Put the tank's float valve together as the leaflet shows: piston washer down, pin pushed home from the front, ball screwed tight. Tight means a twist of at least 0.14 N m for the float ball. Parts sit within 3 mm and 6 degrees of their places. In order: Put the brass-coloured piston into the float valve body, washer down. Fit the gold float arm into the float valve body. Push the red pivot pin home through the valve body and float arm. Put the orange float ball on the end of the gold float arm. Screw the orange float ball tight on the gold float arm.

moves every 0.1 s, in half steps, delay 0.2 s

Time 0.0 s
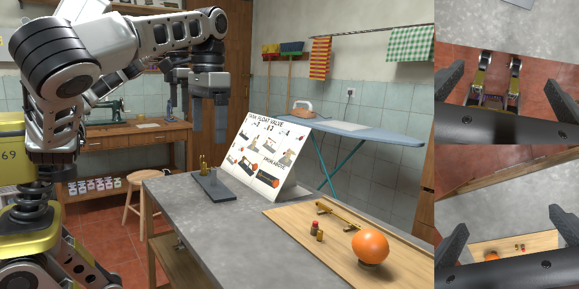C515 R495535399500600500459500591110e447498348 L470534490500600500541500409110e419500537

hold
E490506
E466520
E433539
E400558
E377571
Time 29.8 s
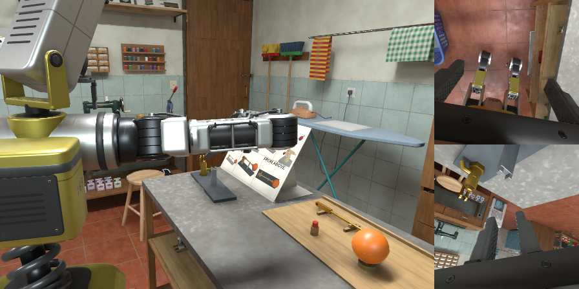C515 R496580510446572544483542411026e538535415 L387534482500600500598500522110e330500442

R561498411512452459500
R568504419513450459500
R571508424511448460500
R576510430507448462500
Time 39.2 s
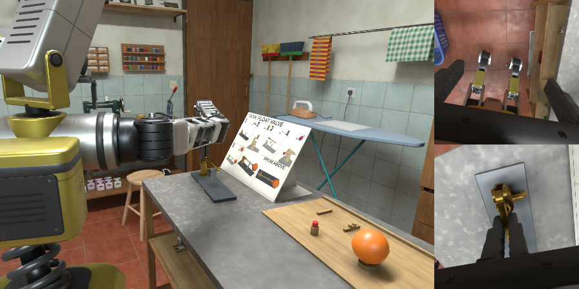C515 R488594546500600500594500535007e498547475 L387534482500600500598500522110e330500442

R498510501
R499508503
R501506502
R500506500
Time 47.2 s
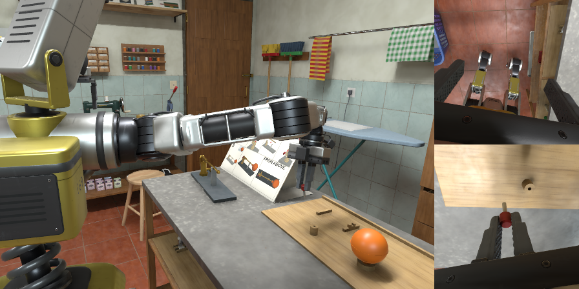C515 R563585450489598482565493425015e536525397 L387534482500600500598500522110e330500442

R441462599518516475500e506512537
R440466600520516474500e507520548
R435472600522518473500e507526560
R431480600524518472500
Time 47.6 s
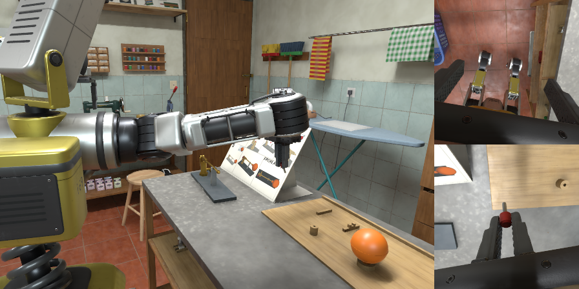C515 R551575471507600495555492417015e537525403 L387534482500600500598500522110e330500442

R429488601526518473500
R428494599529518473500
R424500597529518473500
R422504593532516474500
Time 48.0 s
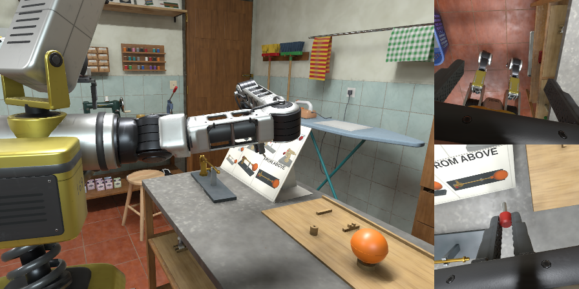C515 R535570495530595511541498409015e537534423 L387534482500600500598500522110e330500442

R421510589532516474500
R419514586533516476500e449556600
R414520582533514476500e442544592
R413524580533512478500e437528586
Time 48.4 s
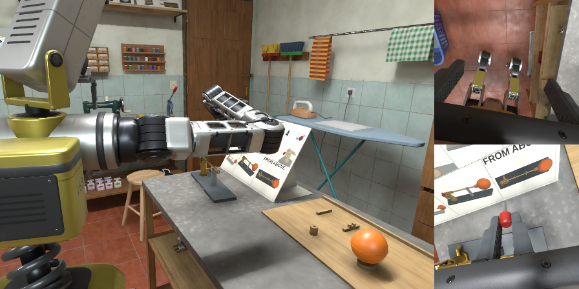C515 R518572515549583527530512406015e528548445 L387534482500600500598500522110e330500442

R413532575533512478500e434510580
R413536571533510480500e429498576
R411542567531508481500e423490572
R410550561532506483500e416492567
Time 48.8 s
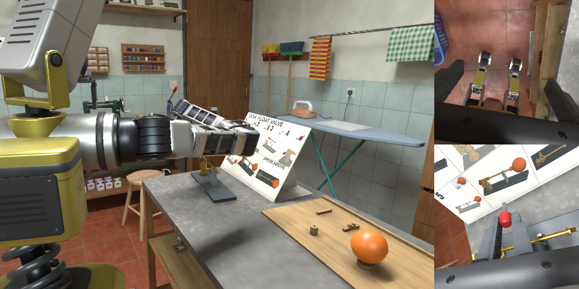C515 R499578531565565539525531408015e514552463 L387534482500600500598500522110e330500442

R413556557532506483500e403492565
R419562552530506484500e395494558
R440560545531504486500e404506542
R462554536529504487500e419512527
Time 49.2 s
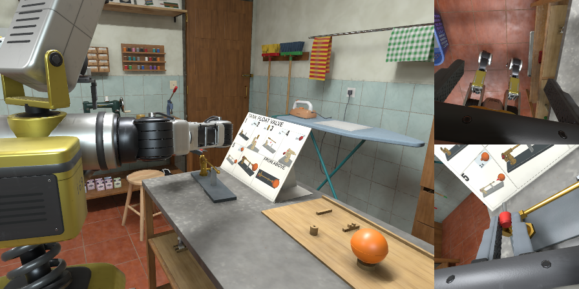C515 R482587542573549548525546415015e499550474 L387534482500600500598500522110e330500442

R483536520519502492500
hold
hold
hold
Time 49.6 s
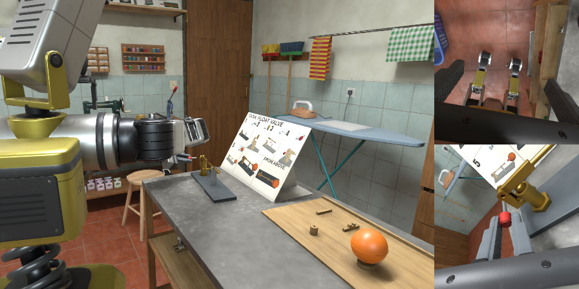C515 R473597550579531554528560425015e482552480 L387534482500600500598500522110e330500442

hold
hold
R502502499
hold
hold
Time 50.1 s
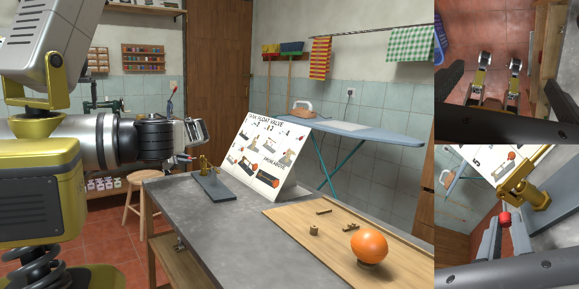C515 R473597550578531554528560425015e482552480 L387534482500600500598500522110e330500442

R500502500
hold
hold
R503498501
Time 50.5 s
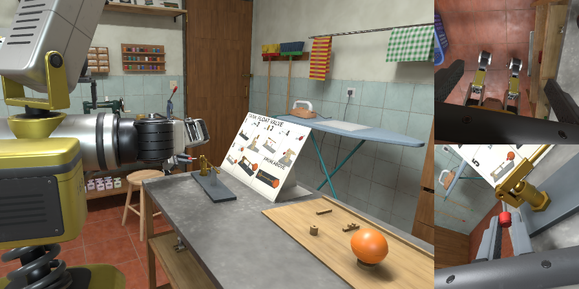C515 R473598550578531554527560425015e482552480 L387534482500600500598500522110e330500442

R506496503
R510494506
R512496505
R511498503
R511500503
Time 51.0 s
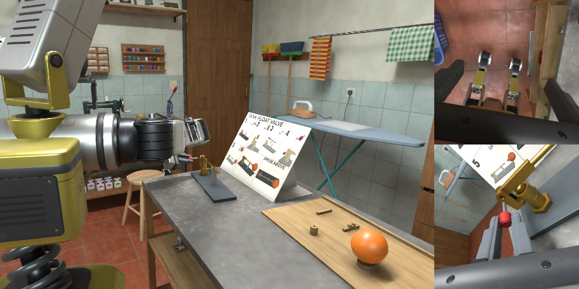C515 R475597551578531554527560425015e483552480 L387534482500600500598500522110e330500442

R512500505
R512498505
R511498503
R512500505
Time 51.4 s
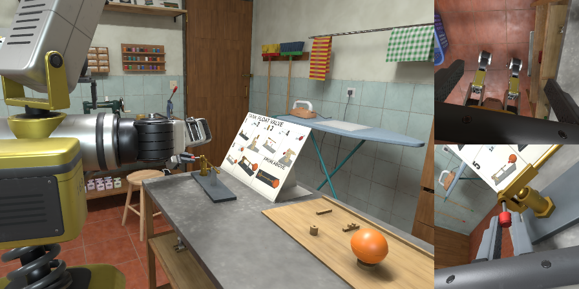C515 R477597552578531554527560425015e484552480 L387534482500600500598500522110e330500442

R509500504
R511498503
R511500503
R512500505
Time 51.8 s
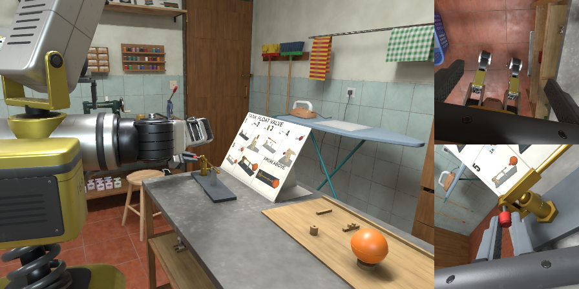C515 R479597553578531554527560425015e486551479 L387534482500600500598500522110e330500442

R511500503
R511500503
R511500503
hold
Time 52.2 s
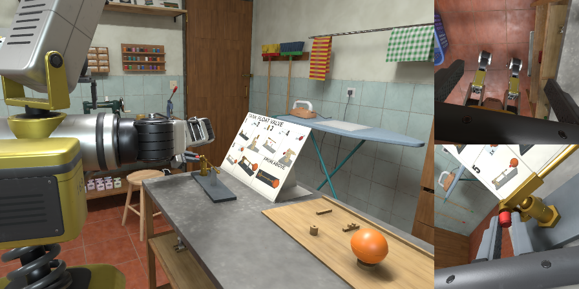C515 R481597553578531554527560425015e487551479 L387534482500600500598500522110e330500442

hold
R500500500
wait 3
R500500500500500500514
R500500500500500500511
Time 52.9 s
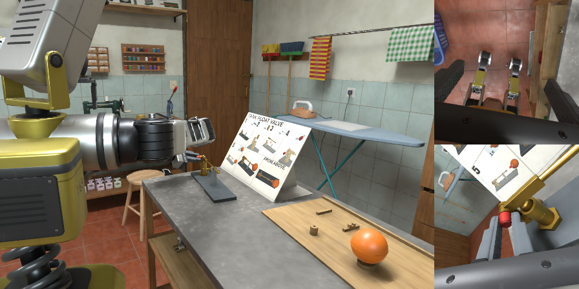C515 R482597554578531554528560425015e487551479 L387534482500600500598500522110e330500442

hold
hold
R491500496
R473498487
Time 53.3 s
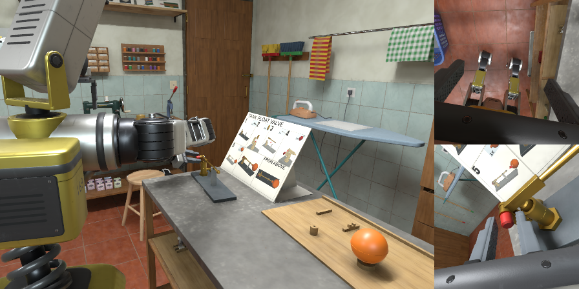C515 R482597554578531554528560425026e487551479 L387534482500600500598500522110e330500442

R462488475495500503525
R470470461481496510500
R494454451467494520533
R523444445458490527500
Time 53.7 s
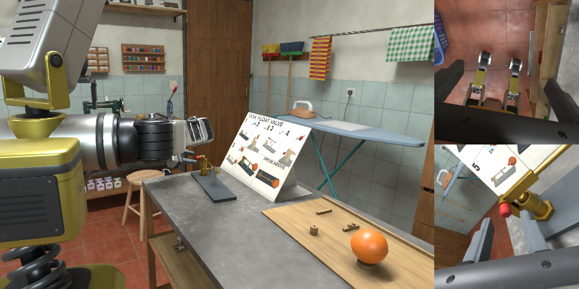C515 R476594549577537552527556422051e488549479 L387534482500600500598500522110e330500442

R543442441455488531514
R552448441454486533500
R552460445455484535514
R552468448457482534500
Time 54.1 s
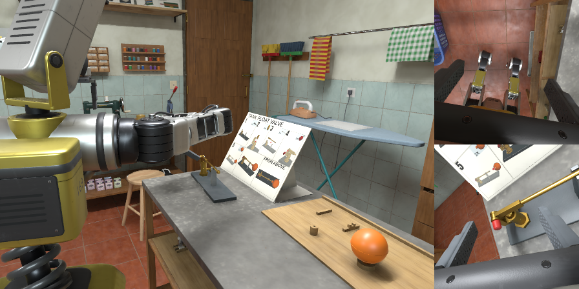C515 R482584538564563544524537411084e502541473 L387534482500600500598500522110e330500442

R553476447458480536506
R552484445461478537500
R554492444463478538500
R557500441463478538500
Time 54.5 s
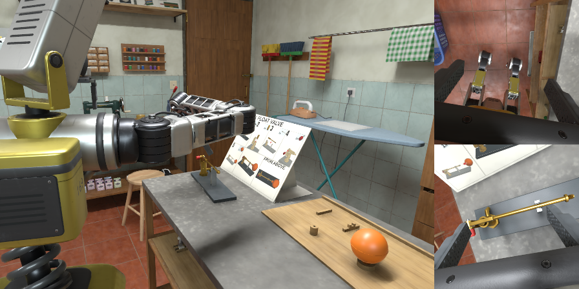C515 R494577525536590525532513406104e521536457 L387534482500600500598500522110e330500442

R556506443466478538500
R547514452471480536500
R532514467479484529500
R515508485488490515500
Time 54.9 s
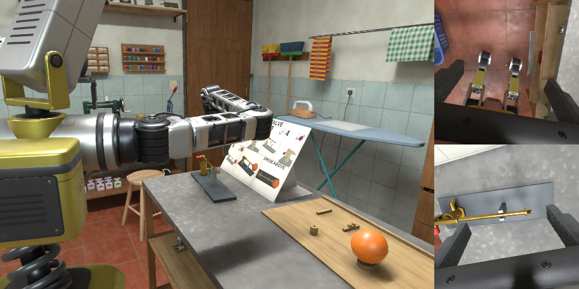C515 R506578514507600505546501411104e529538446 L387534482500600500598500522110e330500442

hold
hold
hold
B500500498
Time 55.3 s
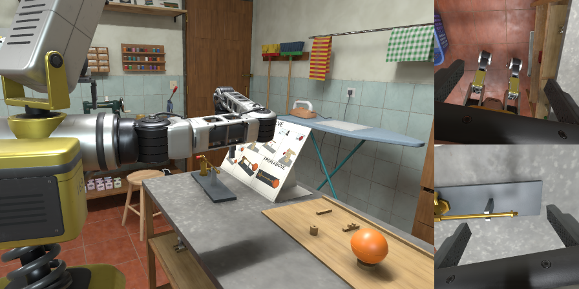C515 R508579512500600500550500413104e529538445 L387534482500600500598500522110e330500442

B500500492
B500500482
B500500471
R503500498 B500500460
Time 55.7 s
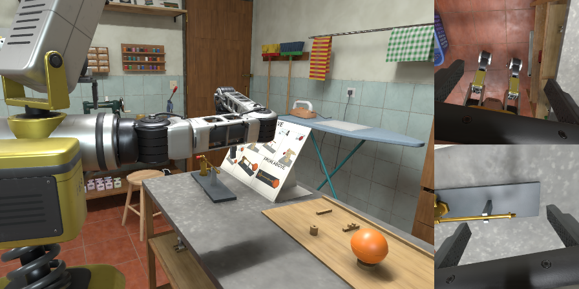C515 R511579509500600500547500412104e531538442 L389534483500600500598500520110e332500444

L503500501 B500500451
B500500442
R502500499500502500500 B500500435
B500500429
